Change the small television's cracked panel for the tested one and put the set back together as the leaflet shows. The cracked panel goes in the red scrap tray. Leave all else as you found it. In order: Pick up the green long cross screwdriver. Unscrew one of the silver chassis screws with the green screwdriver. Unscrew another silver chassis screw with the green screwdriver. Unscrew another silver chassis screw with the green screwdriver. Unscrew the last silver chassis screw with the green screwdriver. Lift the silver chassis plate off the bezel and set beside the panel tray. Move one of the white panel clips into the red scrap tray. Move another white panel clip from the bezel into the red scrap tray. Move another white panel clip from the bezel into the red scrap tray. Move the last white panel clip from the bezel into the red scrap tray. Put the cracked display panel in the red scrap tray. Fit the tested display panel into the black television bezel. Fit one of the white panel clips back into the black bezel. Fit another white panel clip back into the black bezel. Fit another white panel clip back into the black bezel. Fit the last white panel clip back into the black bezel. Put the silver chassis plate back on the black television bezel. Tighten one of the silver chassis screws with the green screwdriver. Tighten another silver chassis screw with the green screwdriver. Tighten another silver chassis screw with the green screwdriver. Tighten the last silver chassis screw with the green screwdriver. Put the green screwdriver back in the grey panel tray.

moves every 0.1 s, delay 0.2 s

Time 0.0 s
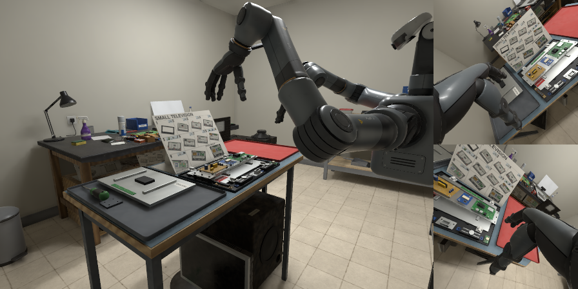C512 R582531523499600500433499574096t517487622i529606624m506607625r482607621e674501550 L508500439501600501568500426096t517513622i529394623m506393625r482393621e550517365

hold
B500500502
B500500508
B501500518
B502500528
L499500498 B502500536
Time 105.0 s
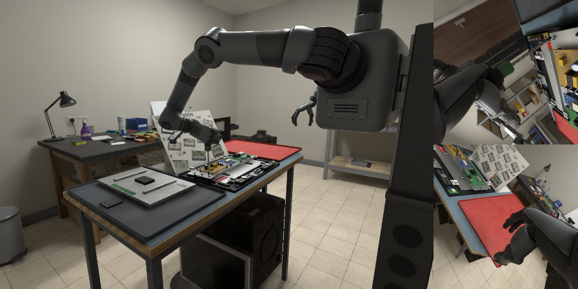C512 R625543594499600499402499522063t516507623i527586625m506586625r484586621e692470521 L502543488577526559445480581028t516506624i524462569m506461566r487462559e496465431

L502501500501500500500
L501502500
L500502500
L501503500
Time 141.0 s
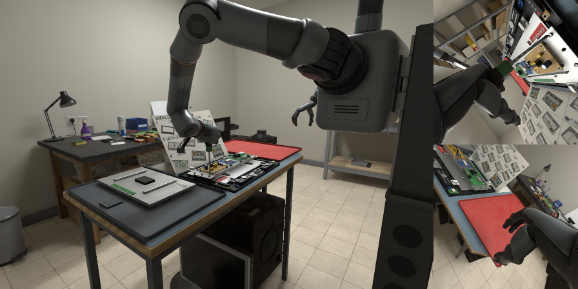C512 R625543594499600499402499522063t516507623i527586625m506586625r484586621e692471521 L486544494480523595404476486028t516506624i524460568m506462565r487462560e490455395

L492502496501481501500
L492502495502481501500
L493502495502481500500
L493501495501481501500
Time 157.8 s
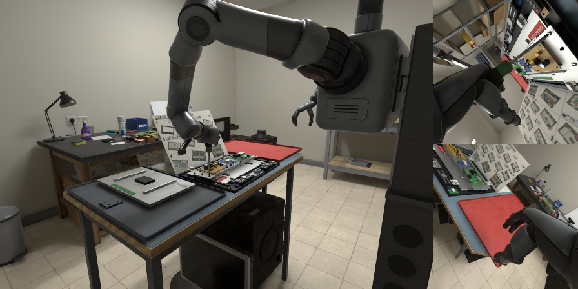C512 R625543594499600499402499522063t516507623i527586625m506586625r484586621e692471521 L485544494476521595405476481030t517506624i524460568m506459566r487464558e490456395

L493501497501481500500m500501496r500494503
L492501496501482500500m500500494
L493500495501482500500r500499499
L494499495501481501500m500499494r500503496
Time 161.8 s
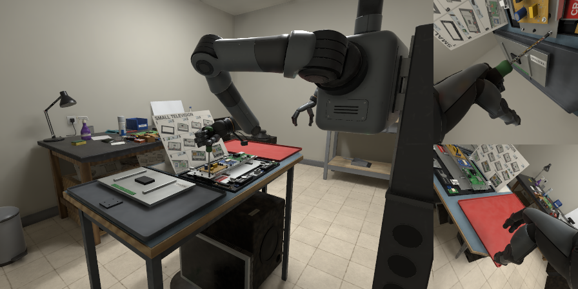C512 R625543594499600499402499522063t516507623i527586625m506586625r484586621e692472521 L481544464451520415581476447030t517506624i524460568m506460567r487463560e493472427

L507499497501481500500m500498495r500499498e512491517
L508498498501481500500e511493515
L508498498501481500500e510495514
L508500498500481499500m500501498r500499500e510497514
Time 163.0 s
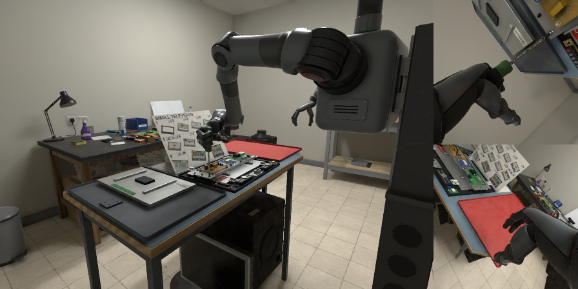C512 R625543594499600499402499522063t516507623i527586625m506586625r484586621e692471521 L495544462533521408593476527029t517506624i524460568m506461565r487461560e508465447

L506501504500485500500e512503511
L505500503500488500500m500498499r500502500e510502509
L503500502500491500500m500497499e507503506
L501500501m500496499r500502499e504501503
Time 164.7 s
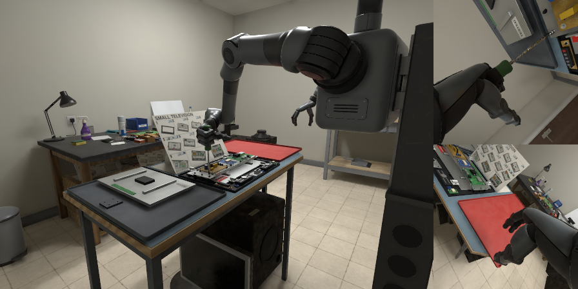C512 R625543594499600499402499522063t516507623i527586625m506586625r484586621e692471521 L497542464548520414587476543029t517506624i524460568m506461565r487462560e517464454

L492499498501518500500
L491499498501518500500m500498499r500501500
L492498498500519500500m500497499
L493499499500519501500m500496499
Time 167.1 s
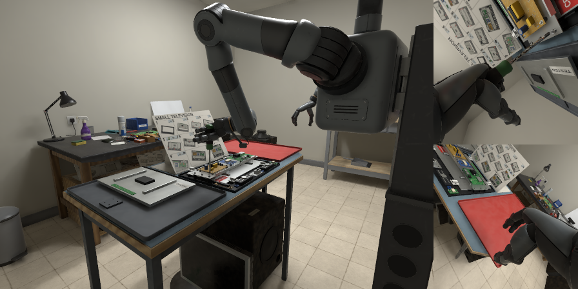C512 R625543594499600499402499522063t516507623i527586625m506586625r484586621e692471521 L474541473409520464531476408030t517506624i524460568m506459567r487464559e497452424

L498500506500519500500e488510465
L498500507500519500500m500501498r500499501e490510464
L498500507500518500500m500501497r500498501e493509466
L498500504500511500500m500501496r500498502e496506479
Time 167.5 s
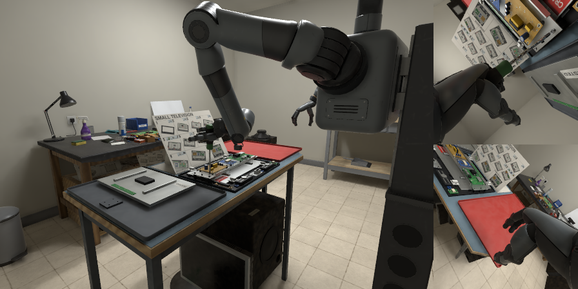C512 R625543594499600499402499522063t516507623i527586625m506586625r484586621e692471521 L473541477403520491504476403030t517506624i524460568m506459566r487463559e491456410

L499500502m500500495r500498501e499502492
Lm500499494r500498500
Lr500499498
hold
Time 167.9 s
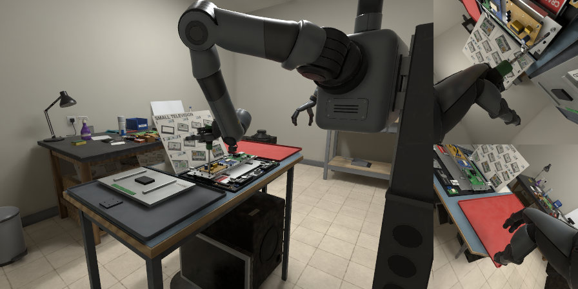C512 R625543594499600499402499522063t516507623i527586625m506586625r484586621e692471521 L473542479402520504491476403029t517506624i524460568m506461566r487461561e489458401

hold
L500500503500508500500e498505485
L501500507500516499500m500498499r500502499e497509470
L501500507500518499500m500497499r500503498e498511465
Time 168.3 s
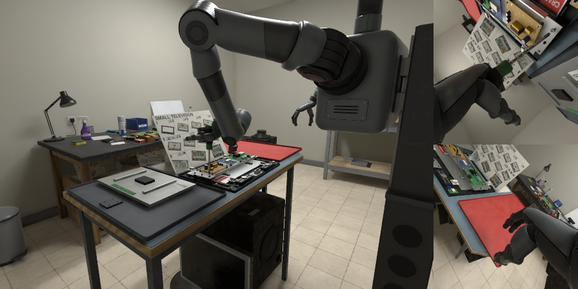C512 R625543594499600499402499522063t516507623i527586625m506586625r484586621e692471521 L473541479402520506489476404029t517506624i524460568m506461565r487461560e489458401

L501499508500519500500m500496499r500504498e500511467
L502500508500520500500m500497497r500502497e502511468
L503500507501520500500m500498496r500500498e503511470
L503500507501519500500m500499494r500497499e504510475
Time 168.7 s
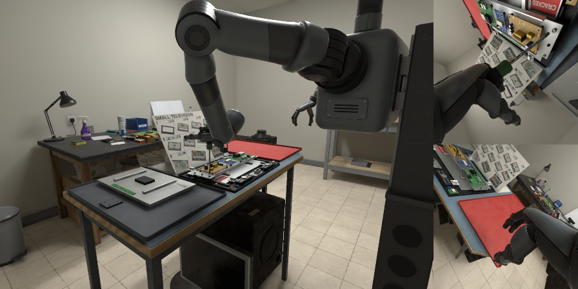C512 R625543594499600499402499522063t516507623i527586625m506586625r484586621e692471521 L474541484407520532464476410030t517506624i524460568m506459567r487465559e488463388

L503501506500519500500
L505501505500519500500
L505499505500519499500m500500499r500498501
L505501505499519499500m500500498r500498502
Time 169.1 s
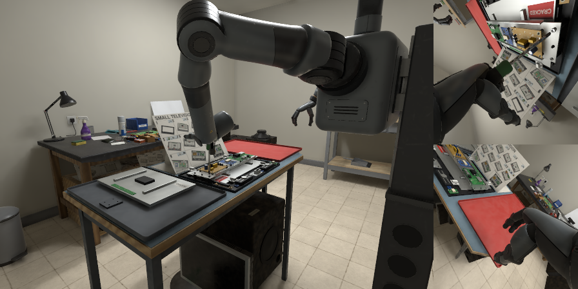C512 R625543594499600499402499522063t516507623i527586625m506586625r484586621e692472521 L476541488420519557440476424030t517506624i524460568m506459566r487463558e490467378

L504501505499519500500r500497502e500486509
L505501505499519500500m500500496
L506501505499519499500m500499495
L507501504499519499500m500499494r500500498
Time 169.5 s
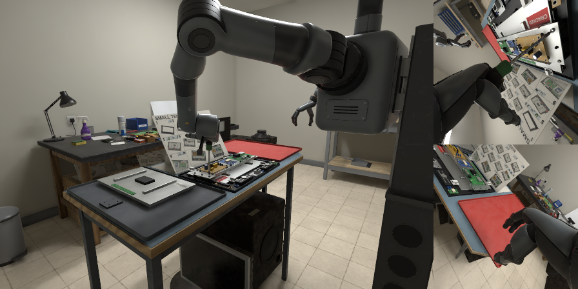C512 R625543594499600499402499522063t516507623i527586625m506586625r484586621e692471521 L479542491439519577421476444030t517506624i524460568m506460566r487461561e490464378

L508500504499519500500
L508500503499519500500
L508500502499519500500
L507499502499518500500
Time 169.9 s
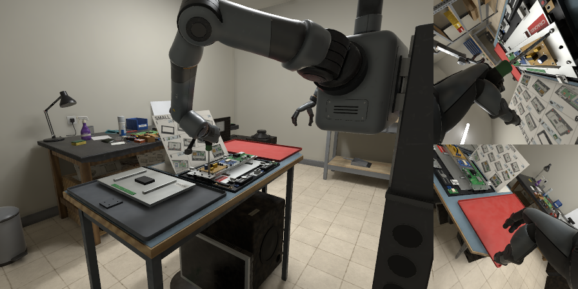C512 R625543594499600499402499522063t516507623i527586625m506586625r484586621e692471521 L483542494464520591408476469029t517506624i524460568m506460565r487461560e490458387

L507499501499518500500m500498499r500502499
L508499500500519500500r500503498
L509500499500519500500m500497499r500503498
L508500500500518500500m500497497
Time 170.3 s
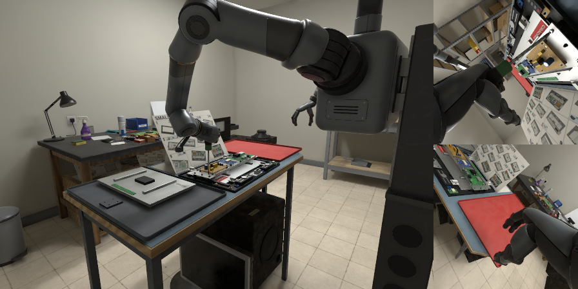C512 R625543594499600499402499522063t516507623i527586625m506586625r484586621e692471521 L487542494490520597403475496030t517506624i524460568m506460566r487462560e490455396

L508500500500518500500m500498496r500500498
L508500499500518500500m500498495r500497499
L508500498499518500500
L507500498499519500500e502505524
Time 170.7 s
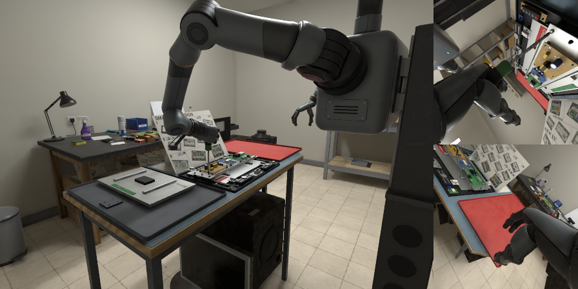C512 R625543594499600499402499522063t516507623i527586625m506586625r484586621e692471521 L492542494518520596406476523030t517506624i524460568m506459566r487464558e490457404

L507500497500519500500m500501498r500499501e503507524
L508500496500518500500
L508501495500518500500m500501497r500499502
L507499495500518500500m500500495
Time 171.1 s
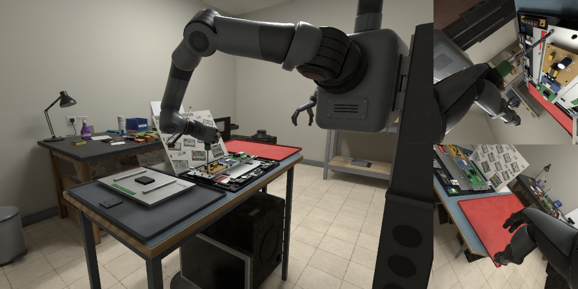C512 R625543594499600499402499522063t516507623i527586625m506586625r484586621e692471521 L497542493545521587416476549030t517506624i524460568m506460566r487463559e491459414

L506500495500518500500m500499494r500499500
L505500495500518500500r500499498
L505500496500516500500
L504500497500512500500
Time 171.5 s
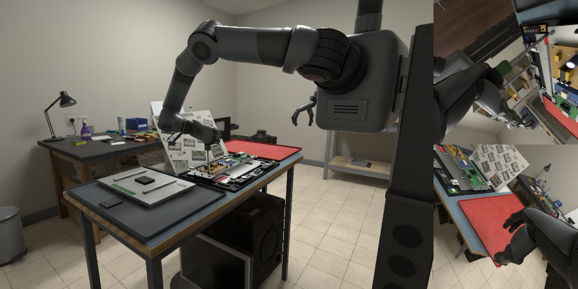C512 R625543594499600499402499522063t516507623i527586625m506586625r484586621e692471521 L500542490567521572433476570029t517506624i524460568m506461565r487462561e493463422

L502499498500508500500m500499499r500501499
L501499499500504500500m500497499
Lm500496499r500502498
hold
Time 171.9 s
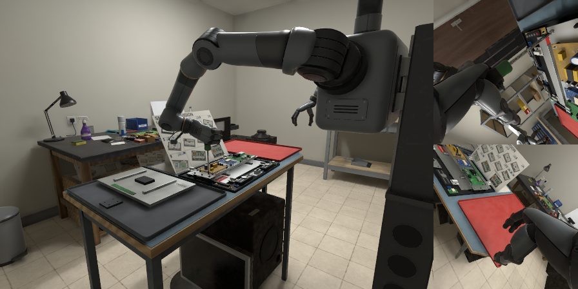C512 R625543594499600499402499522063t516507623i527586625m506586625r484586621e692471521 L502542488578520560445476580029t517506624i524460568m506461566r487462560e495466429

L500500499500500500500m500497496
Lm500498495r500499498
L501500500
L502500500500500499500
L502501500m500501498r500499501
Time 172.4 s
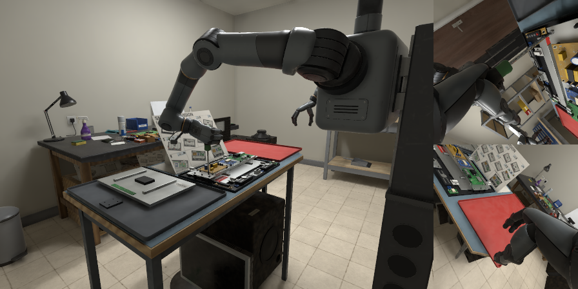C512 R625543594499600499402499522063t516507623i527586625m506586625r484586621e692471521 L502542488578520559445476580030t517506624i524460568m506459566r487464559e495466429

L501503500m500501497r500498502
L500503500r500497503
L500503500m500500495
L500503500m500499494r500498500
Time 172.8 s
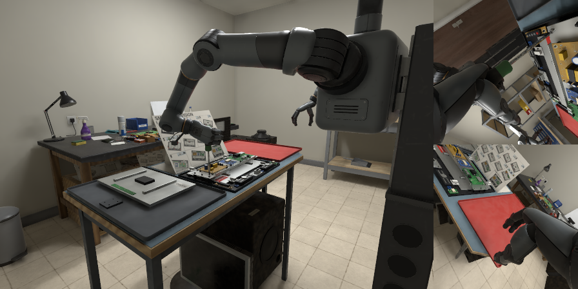C512 R625543594499600499402499522063t516507623i527586625m506586625r484586621e692471521 L503543488578519559445477580030t517506624i524460568m506460566r487463560e495467430

L499503500r500500497
hold
hold
Lm500498499r500502499
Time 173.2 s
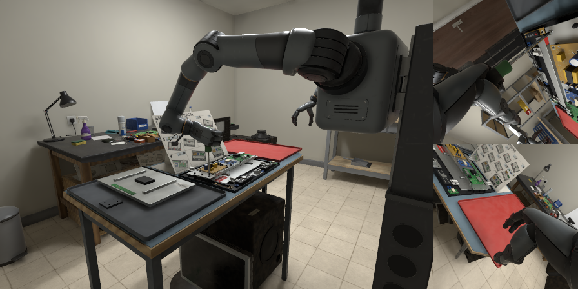C512 R625543594499600499402499522063t516507623i527586625m506586625r484586621e692471521 L503544488578520559445476580029t517506624i524460568m506461565r487461561e495468430

Lm500497499r500503498
L500501500m500496499r500503498
L499501501500496499500
L498501503500491499500m500497496r500500498
L496501503501486500500m500498495r500498499
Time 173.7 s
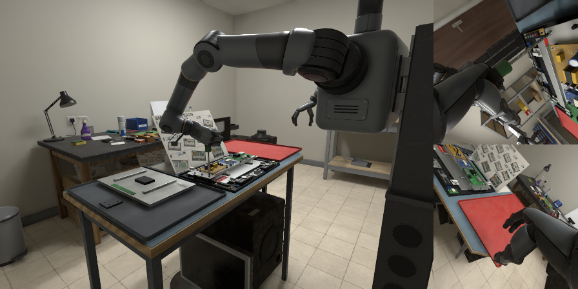C512 R625543594499600499402499522063t516507623i527586625m506586625r484586621e692471521 L503544488578520559445476580030t517506624i524460568m506460566r487464559e495468430

L494501504501482500500
L493501504501481499500
L492501504501481499500m500501498r500498501
L492501505500481499500m500501497
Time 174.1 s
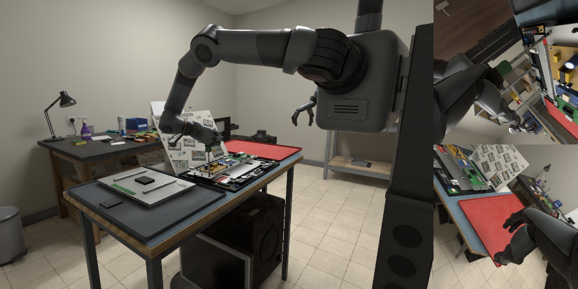C512 R625543594499600499402499522063t516507623i527586625m506586625r484586621e692471521 L501544491565521573431476568030t517506624i524460568m506459566r487463559e493464425

L492501505500481499500r500497502
L492501503501481500500m500500495
L492500502501481500500m500499494r500498500
L492500502500481500500r500499498
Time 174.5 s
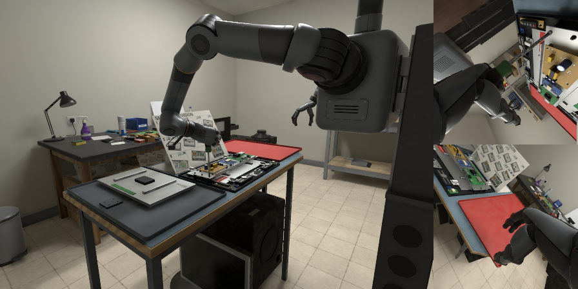C512 R625543594499600499402499522063t516507623i527586625m506586625r484586621e692471521 L496544493542520589414477546029t517506624i524460568m506460566r487462560e492460417

L492500502500481500500
L492500501501481500500
L491500501501481500500e497498476
L491500500500482500500m500498499r500503498e498500475
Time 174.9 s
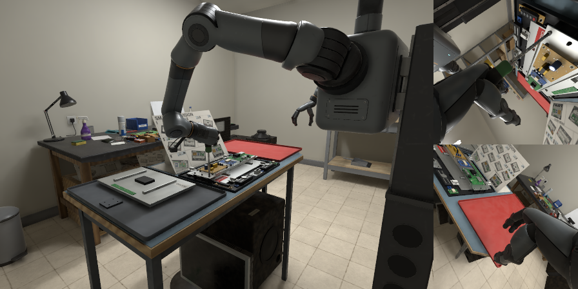C512 R625543594499600499402499522063t516507623i527586625m506586625r484586621e692471521 L492544495515520597405477519029t517506624i524460568m506461565r487461560e491457409

L491500499500482500500m500497499r500504497e498503473
L492500500501481500500m500496499r500505497e498506471
L493501499501481500500r500503497e499507474
L493501498500482500500m500497496r500500498
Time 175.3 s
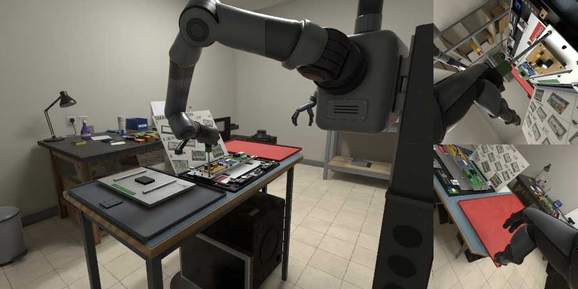C512 R625543594499600499402499522063t516507623i527586625m506586625r484586621e692471521 L487544495487520597403476492030t517506624i524460568m506460566r487463559e490456398

L492501497500481500500m500498495r500496500
L492500497501481500500
L492500496501481500500
L493500495501482501500m500501498r500498501
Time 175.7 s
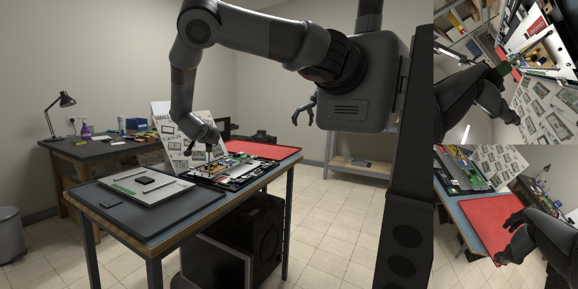C512 R625543594499600499402499522063t516507623i527586625m506586625r484586621e692471521 L482544494459520589410476464030t517506624i524460568m506459566r487465558e490459388

L494500494501482501500m500501497r500498501
L495499494501481500500m500502496r500497501
L494499494501481500500m500501494
L493499494501481501500m500500494e499508500
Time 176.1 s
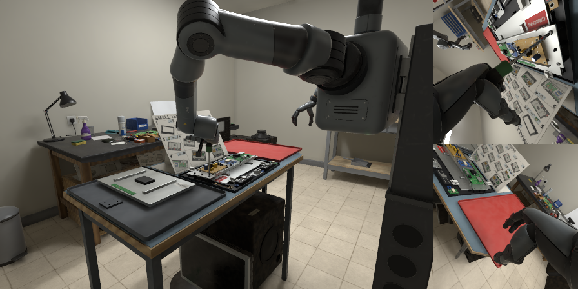C512 R625543594499600499402499522063t516507623i527586625m506586625r484586621e692471521 L479544491436520574423477440030t517506624i524460568m506460566r487463560e490467378

L494499494501481501500m500498494r500500498e497503507
L495499493500481501500
L496500492500481501500
L496501492500480501500
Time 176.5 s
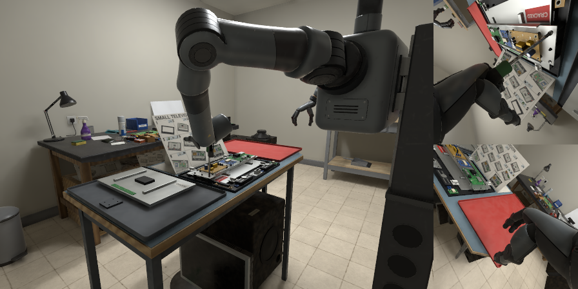C512 R625543594499600499402499522063t516507623i527586625m506586625r484586621e692470521 L475544488418520553443477421029t517506624i524460568m506461565r487461560e490471376

L496501492500480501500
L497501492500480501500
L498501493501481501500e496508520
L499501496501488501500
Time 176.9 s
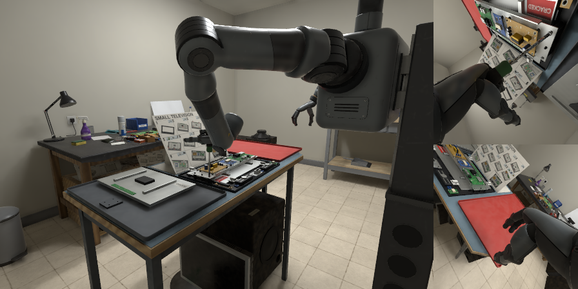C512 R625543594499600499402499522063t516507623i527586625m506586625r484586621e692470521 L473544483406520528467476409029t517506624i524460568m506461565r487462559e488474381

hold
hold
hold
L499501496500492501500
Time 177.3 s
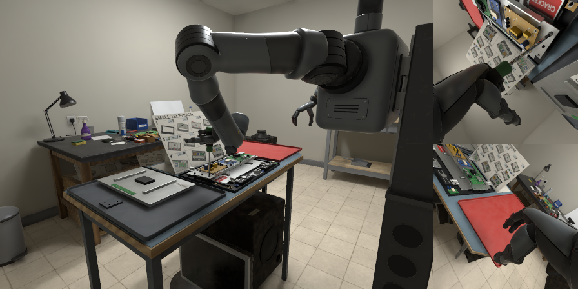C512 R625543594499600499402499522063t516507623i527586625m506586625r484586621e692471521 L473544480403521512484476404029t517506624i524460568m506461565r487462559e487476385

L498502493500484501500
L499502493500481501500
L500501493500480501500
L501500492500480502500e499511524
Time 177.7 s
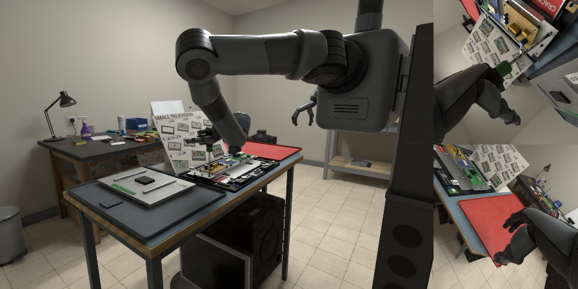C512 R625543594499600499402499522063t516507623i527586625m506586625r484586621e692471521 L472544478402521501494476403029t517506624i524460568m506461565r487462559e487478388

L501499491500480502500
L502499491500480502500
L503499492500480502500
L503499493500480501500
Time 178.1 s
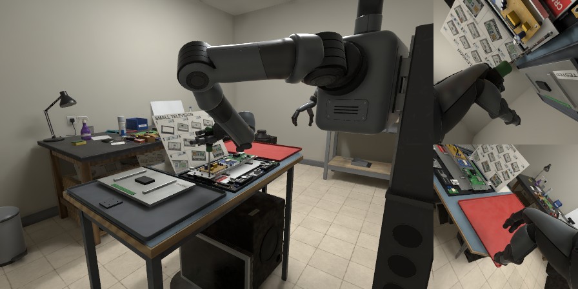C512 R625543594499600499402499522063t516507623i527586625m506586625r484586621e692472521 L473544474406521473522476405029t517506624i524460568m506461565r487462559e487483397

L504500493500481501500
L504500493500483501500
L504501494500485500500e503496522
L504501495500485500500e504465537
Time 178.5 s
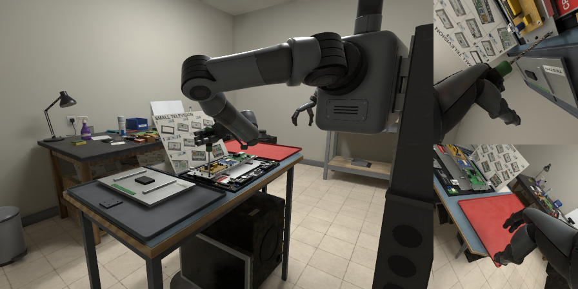C512 R625543594499600499402499522063t516507623i527586625m506586625r484586621e692471521 L475544469418520447549476416029t517506624i524460568m506461565r487462559e488489404

Re499497501 L504500494499483501500e509453546
L505500494499481501500e513460542
L506499495500480501500m500498500r500501500e514473535
L506499495500480500500m500497500e514481529
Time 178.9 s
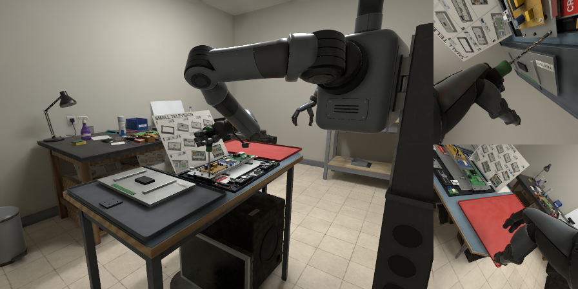C512 R625543594499600499402499522063t516507623i527586625m506586625r484586621e692471521 L478544466433520429567476430029t517506624i524460568m506461565r487462559e490478418

L505500496500481500500m500496499r500502499e514486526
L507501497500481500500e514490523
L508501497500481500500m500497496r500501498e513493520
L509501498500481500500m500498495r500499498e512495517
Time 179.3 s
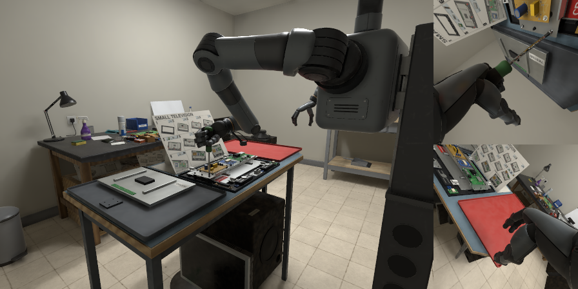C512 R625543594499600499402499522063t516507623i527586625m506586625r484586621e692470521 L481544463456520412585477452030t517506624i524460568m506459567r487463560e496469431

L508500499500481500500e512496516
L507500499500481500500e512496516
L507500499499481499500m500501498r500499501e512497515
L508500500499481499500r500498502e511499513
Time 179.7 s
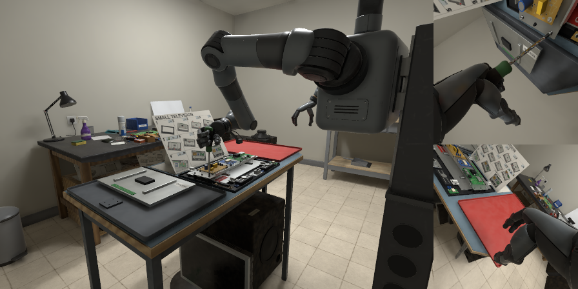C512 R625543594499600499402499522063t516507623i527586625m506586625r484586621e692471521 L486544462483520404595477479030t517506624i524460568m506459566r487463559e501466439

L509500501500481500500m500501497r500497502e510500511
L508500501500482500500m500499495e510501512
L507501502500482500500m500498494r500498500e511501512
L507501502500481500500r500500498e512502512
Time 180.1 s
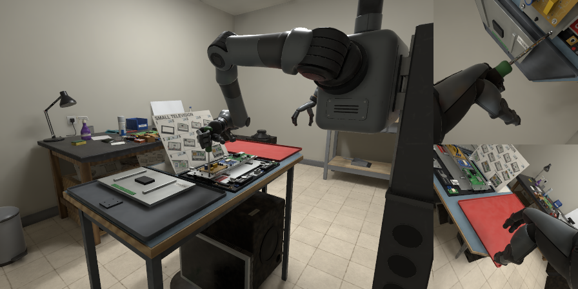C512 R625543594499600499402499522063t516507623i527586625m506586625r484586621e692471521 L491544462512520403597476507029t517506624i524460568m506461566r487462560e506466445

L507500502500481500500e513501512
L507500503500482500500e513502512
L506500503499483500500e513504512
L505500502499485500500e511504509
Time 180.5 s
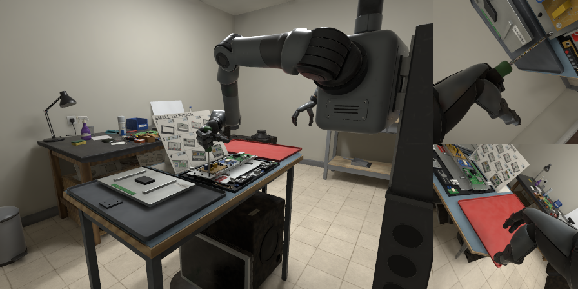C512 R625543594499600499402499522063t516507623i527586625m506586625r484586621e692471521 L495544463539520410591476534029t517506624i524460568m506460565r487461560e511466450

L503500502500489500500e509503507
L502500501500493500500e506502505
hold
L500500500
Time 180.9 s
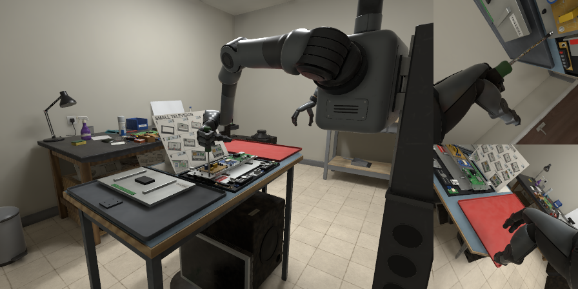C512 R625543594499600499402499522063t516507623i527586625m506586625r484586621e692471521 L499544465557520421582477553029t517506624i524460568m506460565r487461560e516467454

hold
hold
L500499500
L500498500
L500497500
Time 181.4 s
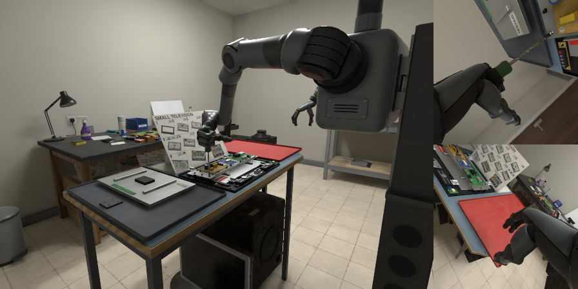C512 R625543594499600499402499522063t516507623i527586625m506586625r484586621e692470521 L499544465559520422580477555029t517506624i524460568m506460565r487461560e516467455

L500496500
L500496500
L500496500
L500496500
